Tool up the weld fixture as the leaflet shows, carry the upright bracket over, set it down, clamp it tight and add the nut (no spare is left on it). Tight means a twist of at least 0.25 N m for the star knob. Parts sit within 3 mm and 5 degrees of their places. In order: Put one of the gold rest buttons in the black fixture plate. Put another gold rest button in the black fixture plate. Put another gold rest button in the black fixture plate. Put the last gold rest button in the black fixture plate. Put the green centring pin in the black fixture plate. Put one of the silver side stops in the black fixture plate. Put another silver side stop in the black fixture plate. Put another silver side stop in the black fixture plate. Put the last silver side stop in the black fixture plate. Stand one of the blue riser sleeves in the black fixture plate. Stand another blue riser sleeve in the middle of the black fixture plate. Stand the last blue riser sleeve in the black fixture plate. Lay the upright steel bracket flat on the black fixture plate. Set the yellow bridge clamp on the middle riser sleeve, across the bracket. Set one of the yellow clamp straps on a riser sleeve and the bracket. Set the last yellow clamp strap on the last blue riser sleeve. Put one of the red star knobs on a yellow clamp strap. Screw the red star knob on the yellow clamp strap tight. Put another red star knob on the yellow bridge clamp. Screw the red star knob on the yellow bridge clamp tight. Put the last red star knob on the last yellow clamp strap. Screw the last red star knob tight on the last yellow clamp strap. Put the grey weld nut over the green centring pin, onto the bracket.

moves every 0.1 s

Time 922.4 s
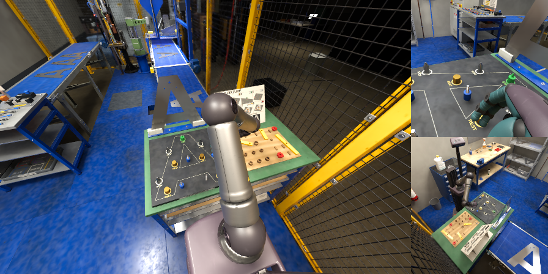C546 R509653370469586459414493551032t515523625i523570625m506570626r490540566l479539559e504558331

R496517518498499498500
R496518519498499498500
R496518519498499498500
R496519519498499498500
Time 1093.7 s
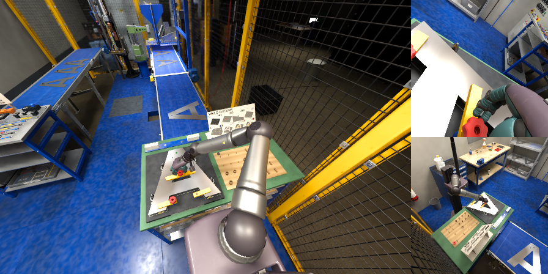C546 R453701363500600500401500489043t514518624i524576625m507576625r490542556l478542551e550599351

Rt501497500i500501500m500502500r500498506l500498505
Rt501500500i500499500r500499504l500499503
R500500499501488500500l500500502
R500500499501466500500r500500502l501500502
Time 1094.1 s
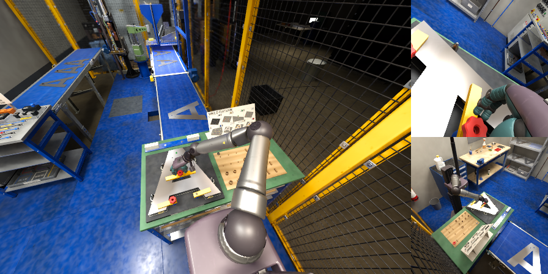C546 R453701364500600500401500487048t515515624i524578625m507578625r490540561l478539555e550599351

R500500500500445500500t500501500
R501499500500433500500r500500502l500500502
R501499499499428500500r500500502l500500502
R500499498499426500500r500500502
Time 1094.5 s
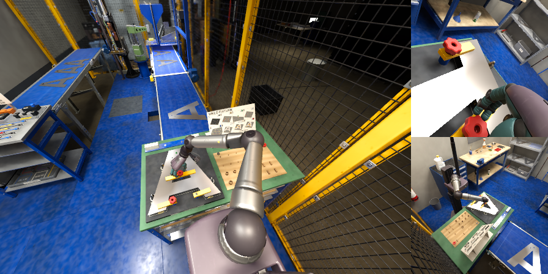C546 R453702364500600501430501428047t515516624i524578625m507578625r490540564l478539558e545616354

R500499498499426500500r500500502l500500502
R500498498499426499500
R500498499500426499500
R500498499500426499500
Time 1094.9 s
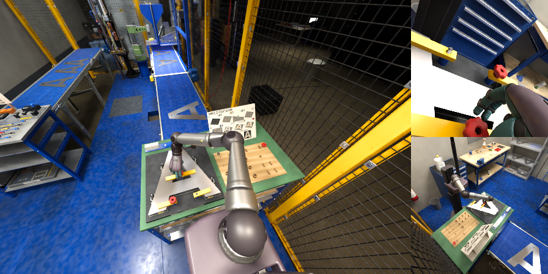C546 R453702363499600501506501400047t515516624i524578625m507578625r490540566l478539560e524619358

R500498499500426499500
R500498499500426498500
R500498499501425498500
R500498500501425498500
